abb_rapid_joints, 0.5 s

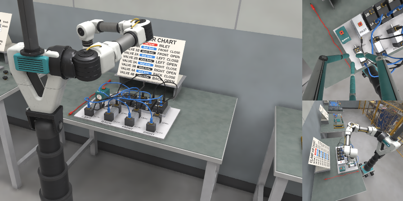R joints 101 27 -103 95 -87 83 46, 514 -35 1049, 8 -6 -99, -93 -35 -5, 26, tips 0 -19 200, 17 9 200, -17 10 200. Torso joints 449. Base. Camera -1025 -635 1803, 86 14 -48, 18 -98 5
MoveAbsJ [100.7,26.8,-102.8,94.6,-87.5,82.9,46.3], vmax, fine, tool0;
g_MoveTo 25.7;
Set_thumb [0.0,-19.5,199.8];
Set_index [16.6,9.4,199.6];
Set_middle [-16.5,9.7,199.7];
Set_torso [449.4];
Set_base [0.0,0.0,0.0];

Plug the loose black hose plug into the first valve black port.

MoveAbsJ [96.7,26.5,-105.7,95.2,-93.7,79.2,31.5], vmax, fine, tool0;
g_MoveTo 25.5;
Set_thumb [0.0,-19.4,199.8];
Set_index [16.6,9.2,199.7];
Set_middle [-16.4,9.7,199.8];
Set_base [0.0,-0.2,0.0];
